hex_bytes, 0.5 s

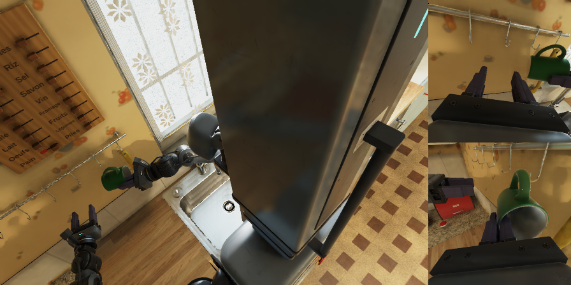R -501 878 513, -95 26 -17, -21 -13 97, 9. L -619 863 399, -41 12 90, 91 1 41, 52. Base. Camera 1325, -12 78 61, 99 15 0

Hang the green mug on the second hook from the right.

8369629BB800800800FEE80F5DA6CB76278C813723800800800
